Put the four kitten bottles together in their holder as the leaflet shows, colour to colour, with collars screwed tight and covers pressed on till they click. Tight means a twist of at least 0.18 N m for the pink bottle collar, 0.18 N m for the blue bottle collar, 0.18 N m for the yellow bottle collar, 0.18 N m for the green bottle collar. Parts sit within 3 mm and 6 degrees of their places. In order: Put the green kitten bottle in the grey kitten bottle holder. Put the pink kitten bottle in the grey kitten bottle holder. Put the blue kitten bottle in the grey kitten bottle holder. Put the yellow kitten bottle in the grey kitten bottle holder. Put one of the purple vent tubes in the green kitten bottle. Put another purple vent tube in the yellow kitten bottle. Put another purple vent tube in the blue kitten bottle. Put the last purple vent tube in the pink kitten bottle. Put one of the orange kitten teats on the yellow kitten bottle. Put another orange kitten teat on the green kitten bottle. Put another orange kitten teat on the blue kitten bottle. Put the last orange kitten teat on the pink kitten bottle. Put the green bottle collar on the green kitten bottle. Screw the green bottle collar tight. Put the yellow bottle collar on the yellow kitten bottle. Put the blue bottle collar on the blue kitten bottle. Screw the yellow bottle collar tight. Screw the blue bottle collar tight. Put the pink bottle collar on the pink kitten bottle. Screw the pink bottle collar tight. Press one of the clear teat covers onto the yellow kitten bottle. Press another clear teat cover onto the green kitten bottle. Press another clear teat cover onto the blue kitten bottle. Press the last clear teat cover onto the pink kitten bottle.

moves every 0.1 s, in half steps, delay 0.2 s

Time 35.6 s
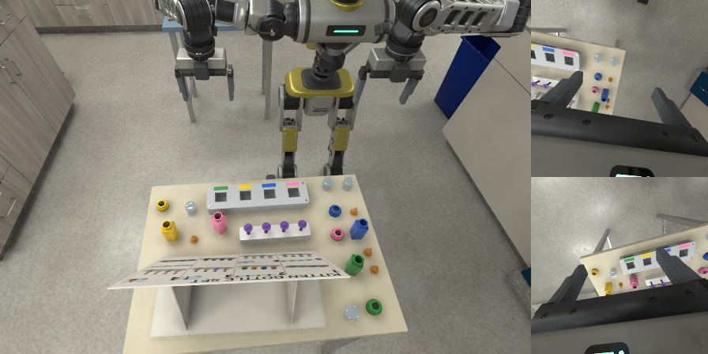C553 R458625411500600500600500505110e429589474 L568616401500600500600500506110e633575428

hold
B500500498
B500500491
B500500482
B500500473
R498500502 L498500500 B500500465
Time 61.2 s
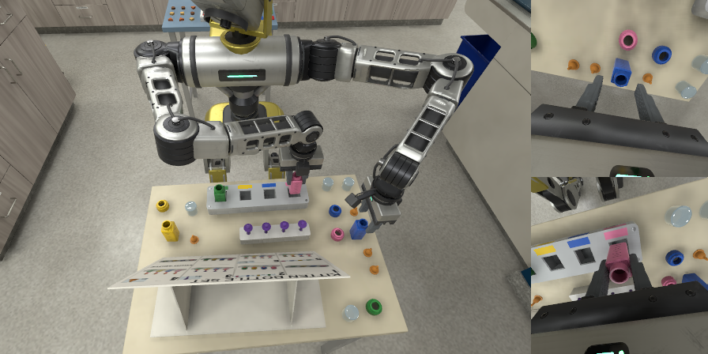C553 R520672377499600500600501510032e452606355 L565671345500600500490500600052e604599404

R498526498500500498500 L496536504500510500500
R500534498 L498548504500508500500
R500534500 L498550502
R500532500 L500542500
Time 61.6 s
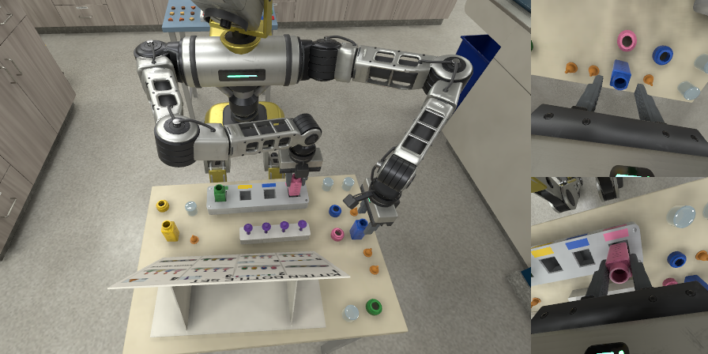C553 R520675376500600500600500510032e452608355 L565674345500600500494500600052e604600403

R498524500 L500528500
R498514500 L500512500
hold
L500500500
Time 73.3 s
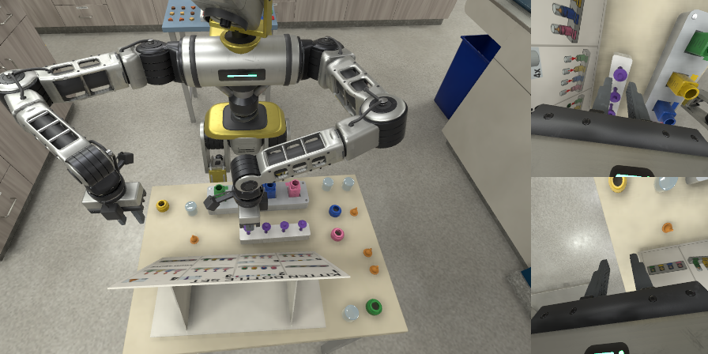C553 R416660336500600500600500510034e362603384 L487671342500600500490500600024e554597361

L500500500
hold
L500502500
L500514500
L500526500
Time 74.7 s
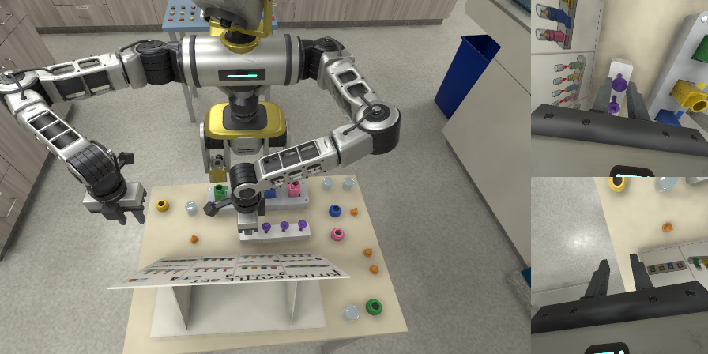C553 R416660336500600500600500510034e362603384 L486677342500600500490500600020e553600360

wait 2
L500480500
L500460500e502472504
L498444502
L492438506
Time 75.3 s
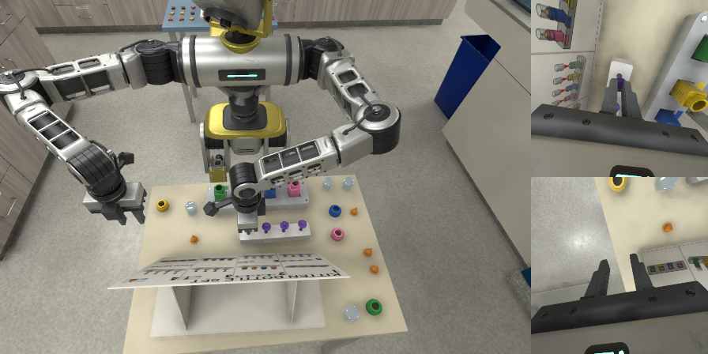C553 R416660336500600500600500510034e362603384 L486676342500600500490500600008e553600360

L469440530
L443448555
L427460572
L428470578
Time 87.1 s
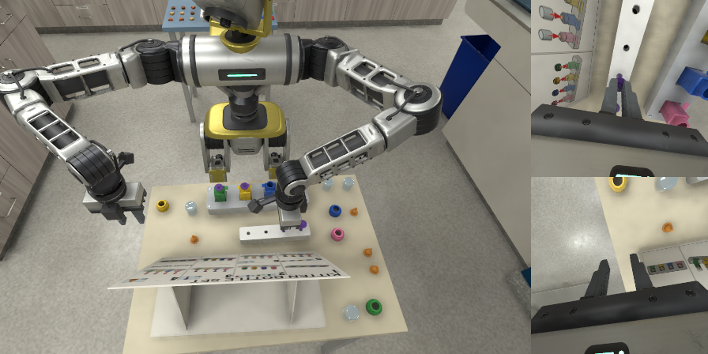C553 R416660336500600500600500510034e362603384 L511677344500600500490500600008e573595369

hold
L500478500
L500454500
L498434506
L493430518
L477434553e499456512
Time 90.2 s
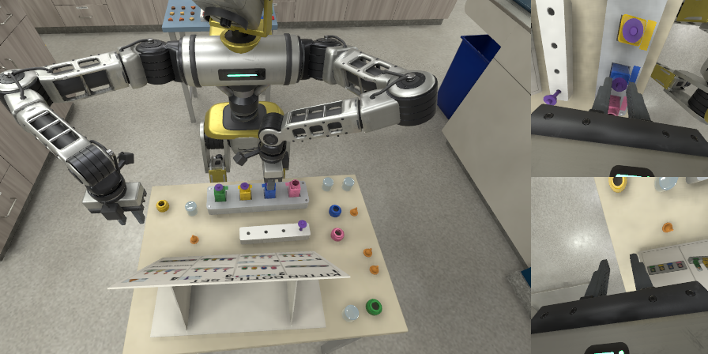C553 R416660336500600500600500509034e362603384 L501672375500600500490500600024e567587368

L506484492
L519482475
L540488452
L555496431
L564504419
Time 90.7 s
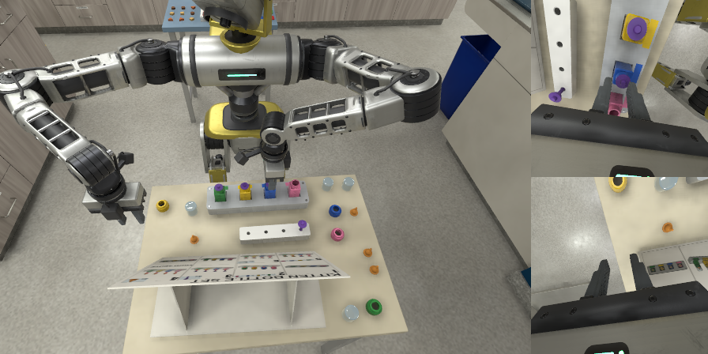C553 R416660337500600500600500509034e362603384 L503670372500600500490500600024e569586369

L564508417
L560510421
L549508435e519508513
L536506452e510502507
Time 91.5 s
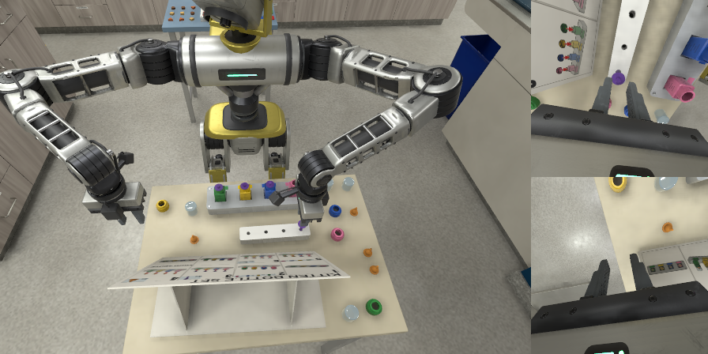C553 R416660336500600500600500509034e362603384 L523671345500600500490500600024e583591377

hold
L498516502
L500530502
L500532502
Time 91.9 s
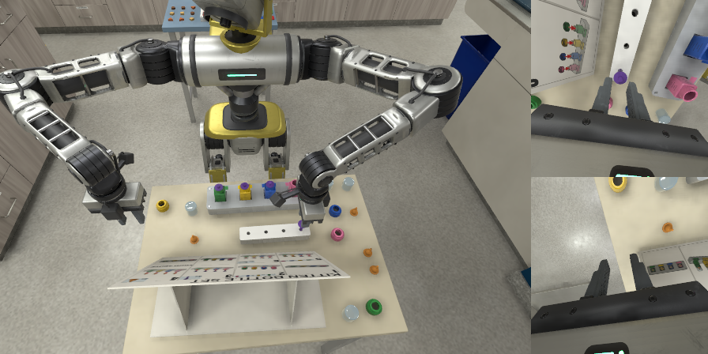C553 R416660337500600500600500509034e362603384 L524671345500600500490500600024e583591377

L500524502
L500514502
hold
L500500500
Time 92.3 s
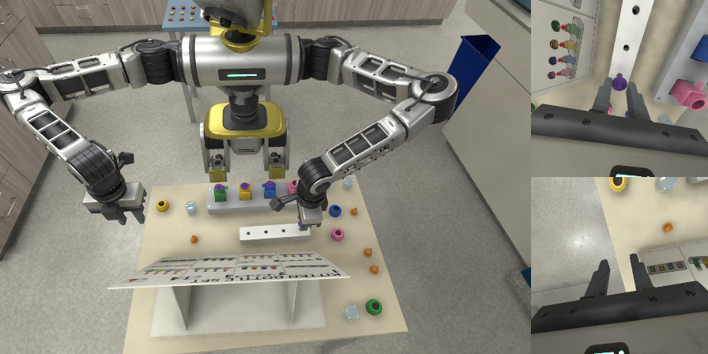C553 R416660336500600500600500510034e362603384 L524677346500600500490500600024e583594376

L500500500500500500476
hold
hold
hold
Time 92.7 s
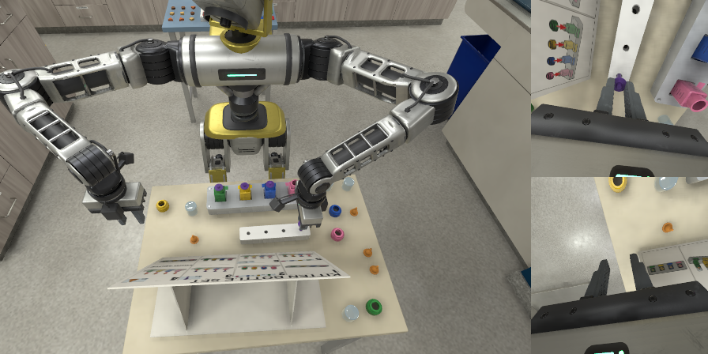C553 R416660336500600500600500510034e362603384 L524677346500600500490500600008e583594376

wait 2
L500478498
L500454498
L500436506
L499430520
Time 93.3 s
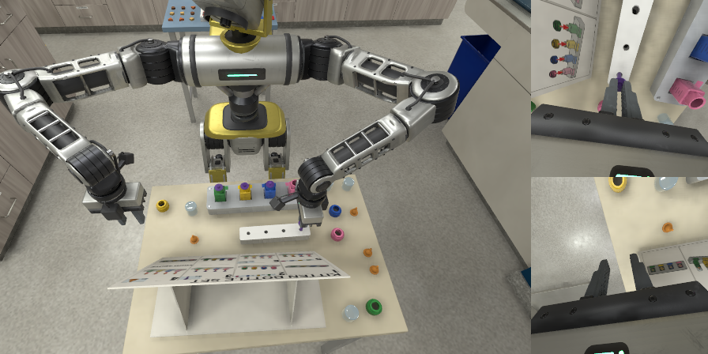C553 R416660336500600500600500510034e362603384 L524674345500600500490500600008e583593376

L493434554e515462529
L488446591e520462535
L487458611e518472533
L487470609e515476527
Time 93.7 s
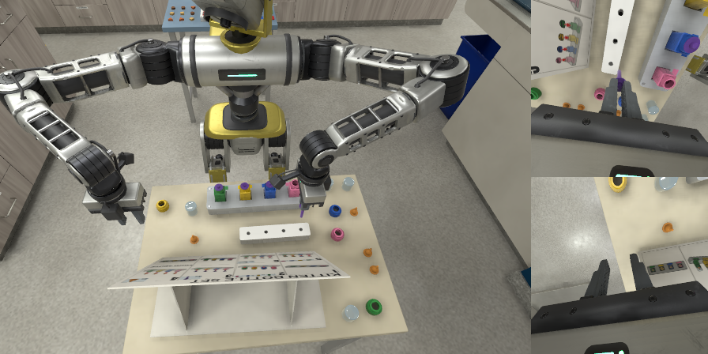C553 R416660336500600500600500509034e362603384 L523661353500600500490500600008e586587381

L490484587
L493494560
L496498532
hold
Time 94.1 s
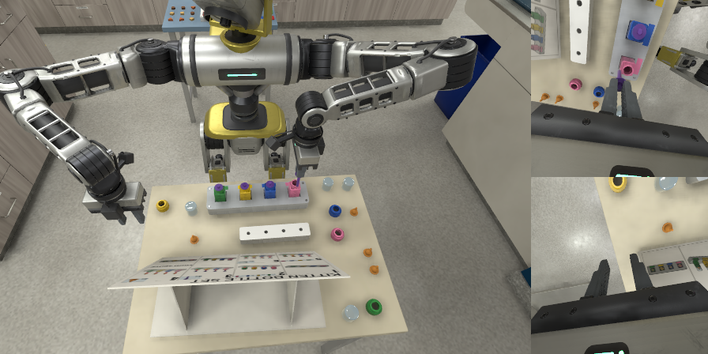C553 R416660337500600500600500509034e362603384 L520655374500600499490501600008e589581387

L500500502
hold
L500506500
L498526500
L498548500
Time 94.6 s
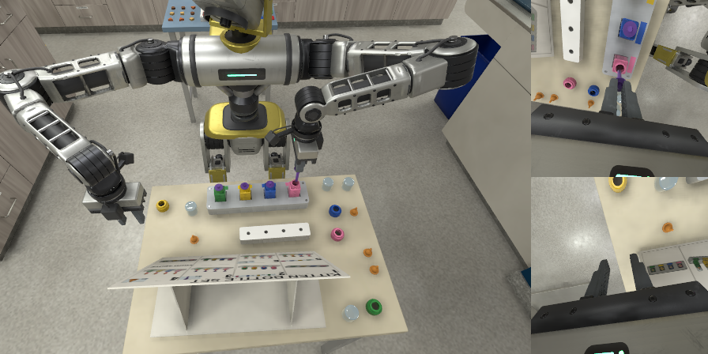C553 R416660336500600500600500510034e362603384 L520655376500600500490500600008e589581388

L498564500
L498566500e489528475
L498554500
L500536500
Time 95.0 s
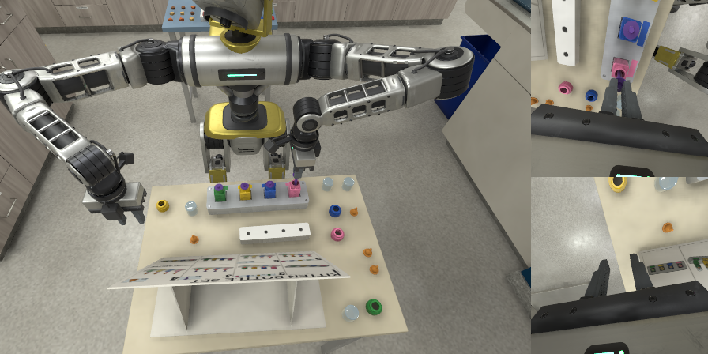C553 R416660336500600500600500510034e362603384 L520664376500600500490500600008e588585384

hold
L500504498
hold
hold
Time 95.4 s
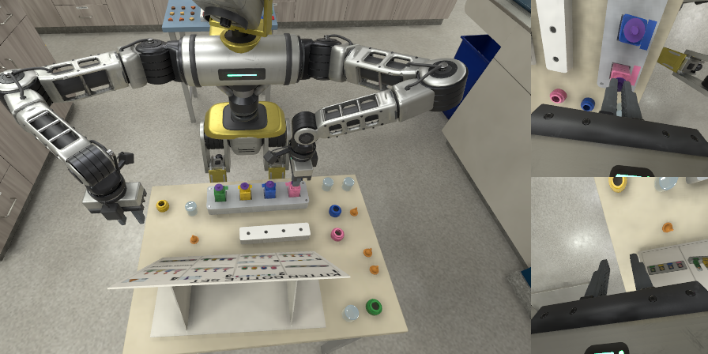C553 R416660336500600500600500510034e362603384 L520672376500600500490500600008e586589381

L500502500500502500516
hold
hold
hold
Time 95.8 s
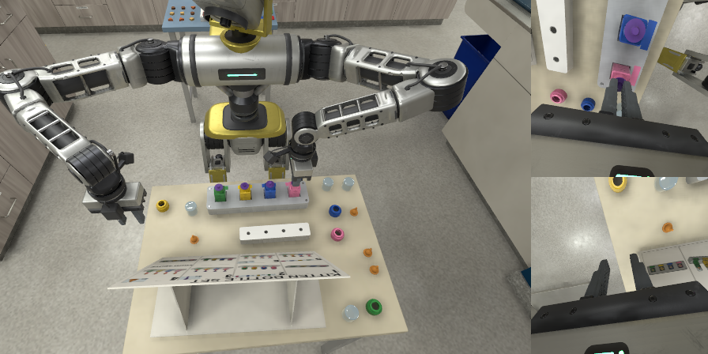C553 R416660337500600500600500509034e362603384 L520672376500600500491500600010e586589381

L502498500
L508492498
L520486495
L547494488
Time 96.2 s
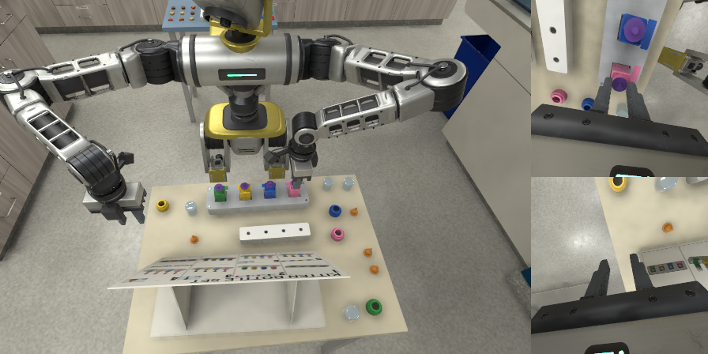C553 R416660336500600500600500509034e362603384 L520672376500600500491500600024e586589381

L575508480500500500505
L593520475e570542587
L599526473500500500505e565554593
L603532475e553552592
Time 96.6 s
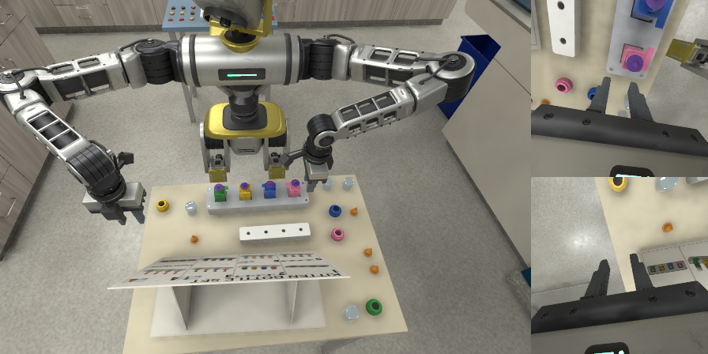C553 R416660336500600500600500510034e362603384 L532672373500600500491500600029e595591390

L605532475e538546584
L599530475
L589528476
L569522481
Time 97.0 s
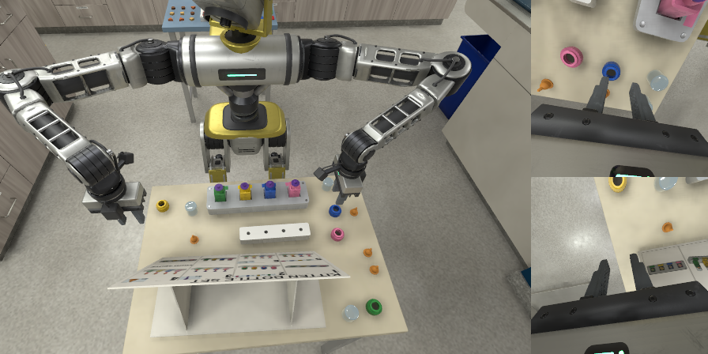C553 R416660336500600500600500510034e362603384 L554678367499600500491499600034e606602410

L547514488
L524506495
hold
hold
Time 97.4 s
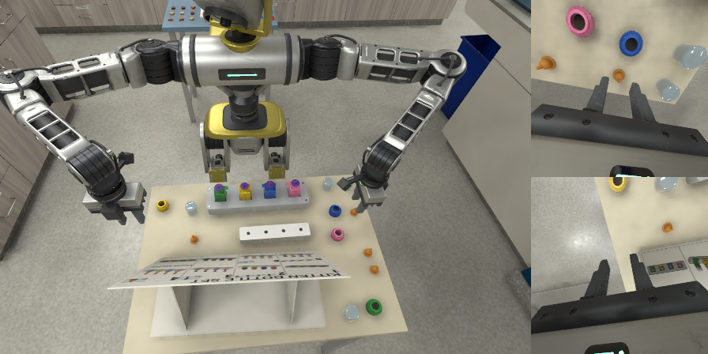C553 R416660337500600500600500509034e362603384 L567682364500600501491499600034e609605418

hold
hold
L500524500
L498546500
L498550500500498500500
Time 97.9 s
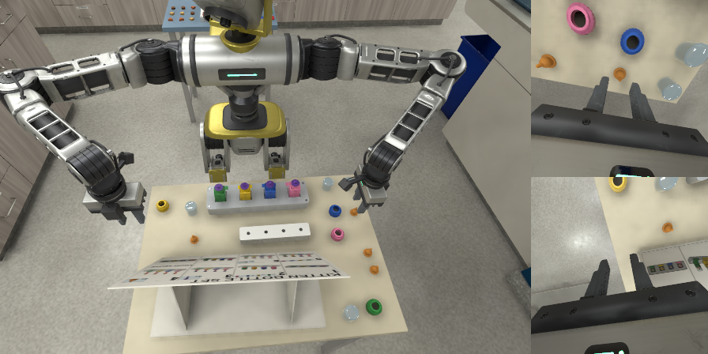C553 R416660337500600500600500510034e362603384 L567683364500600500491500600034e609605418

L500538500
L500522500
L500508500
hold
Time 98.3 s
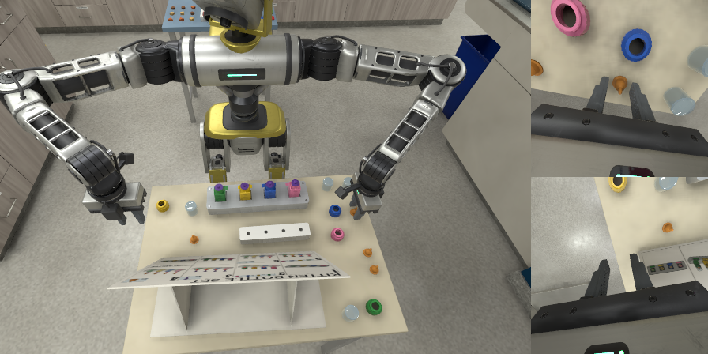C553 R416660336500600500600500510034e362603384 L567692364500600500490500600034e608607415

L500500502500500500475
hold
L500500500
hold
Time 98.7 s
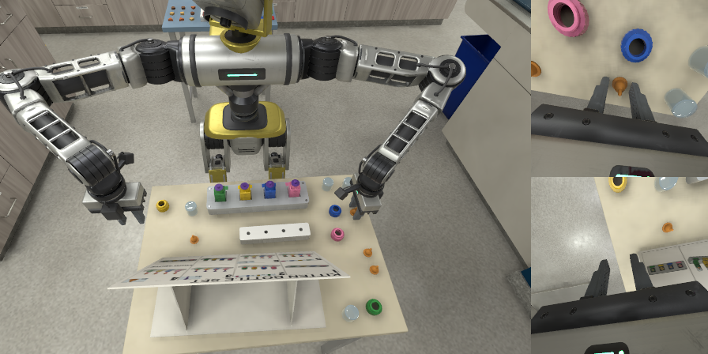C553 R416660336500600500600500510034e362603384 L567693364500600500490500600018e608607415

hold
hold
L488480501
L472460499
L438450497
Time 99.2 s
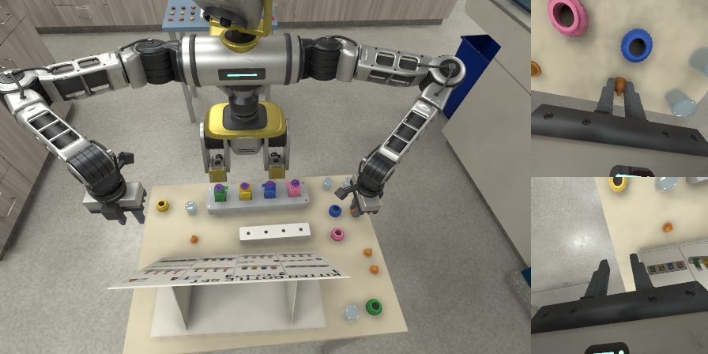C553 R416660336500600500600500510034e362603384 L567693364500600500490500600016e608607415

L406450497
L384454498
L378460500
L376466502
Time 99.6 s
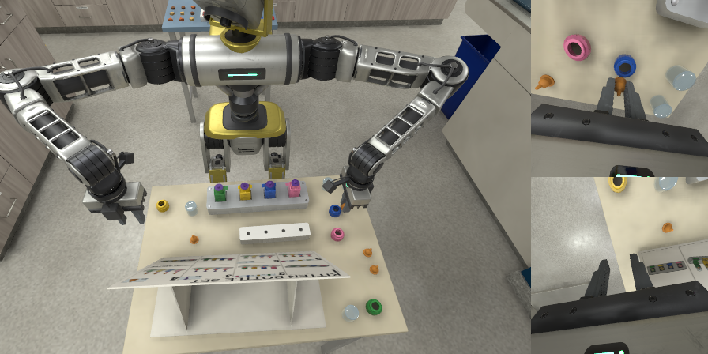C553 R416660337500600500600500509034e362603384 L555683364500600500490500600016e606604408

L378470504
L376474506
L374476506e401480405
L374476510
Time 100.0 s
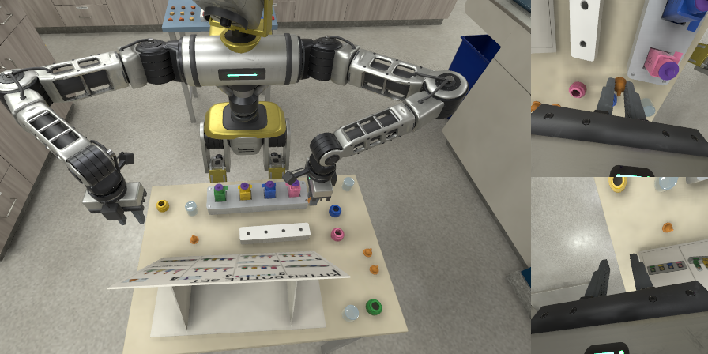C553 R416660336500600500600500509034e362603384 L528675364501600500490500600016e594601386

L375476514
L379478520
L387480526
L417486530
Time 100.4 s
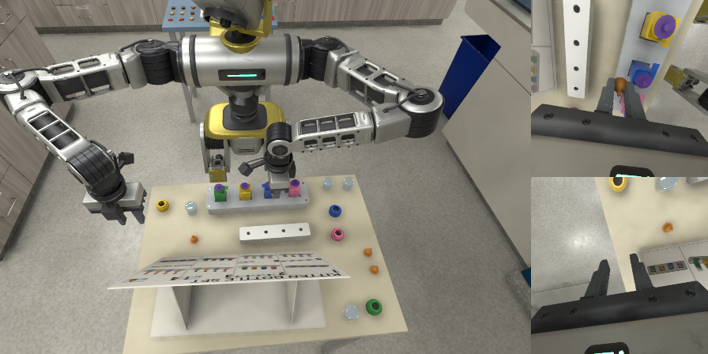C553 R416660336500600500600500509034e362603384 L502670366501600500490500600016e571597368

L449492531
L479496517
hold
L500500500
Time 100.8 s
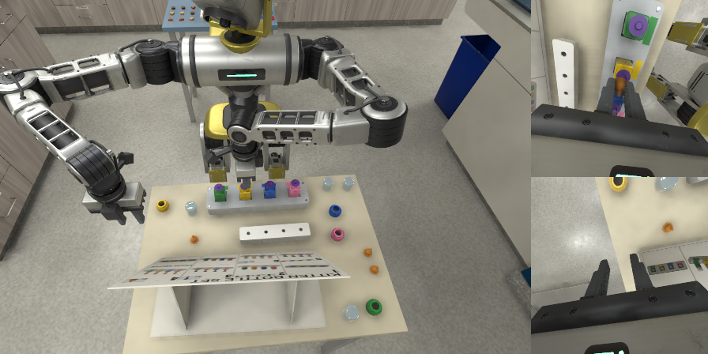C553 R416660336500600500600500509034e362603384 L483667372500600500490500600016e553596361

hold
L500502500
L500512500
L500520500
L500522498
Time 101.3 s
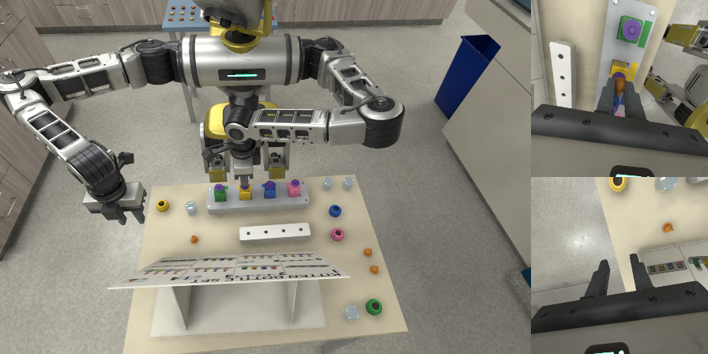C553 R416660336500600500600500510034e362603384 L483667373500600500490500600016e552597361

L500518498
hold
hold
hold
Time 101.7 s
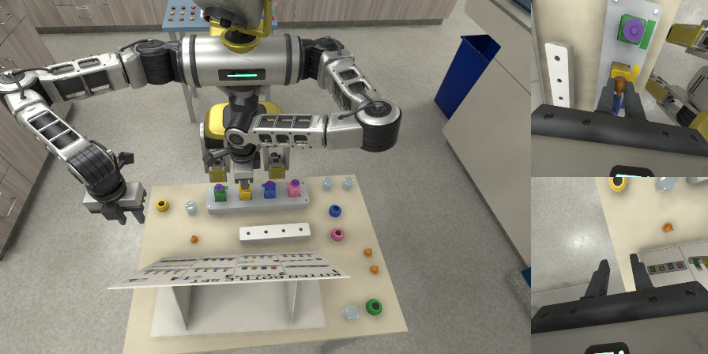C553 R416660336500600500600500509034e362603384 L483671373500600500490500600016e552599360

R516508499 L500500500500500500518
R534520498 L500498500
R554536501 L500488500
R566548507 L506476498
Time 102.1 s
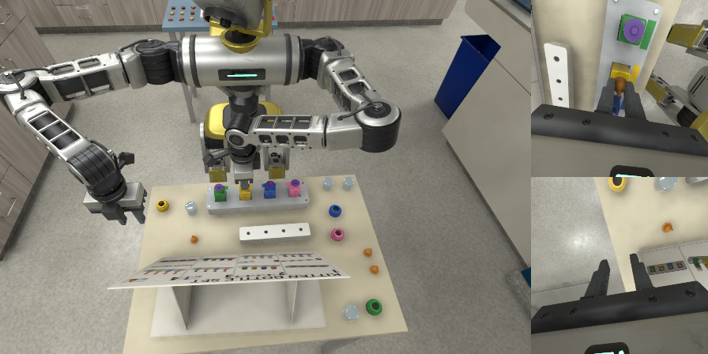C553 R417661336500600500600500509034e363603383 L482671373500600500490500600024e552599360

R577556508 L533478486e539482512
R582560508 L567490471e573486524
R580556508 L590504457e594494535
R570548507 L600512453e598506543
